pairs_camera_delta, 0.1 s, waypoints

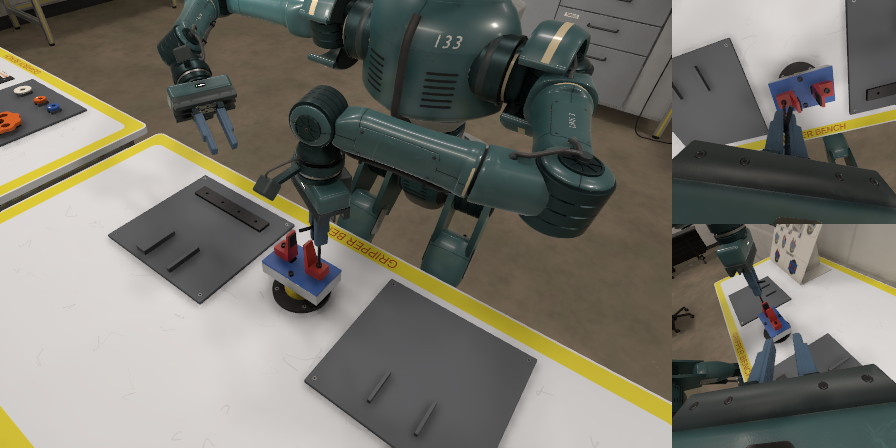R -199 -141 786, 43 88 -19, -86 33 -39, 25. L -27 17 704, -3 73 68, -41 -63 66, 4. Base. Camera 1459, 3 -73 -68

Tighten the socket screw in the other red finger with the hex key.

R: position x=+0 y=+0 z=+0 | L: position x=+1 y=+3 z=+2 rotation rx=+0.1 ry=+10.3 rz=+9.5 grip=-4 | base forward=+0 left=+0 turn_left=+0.0
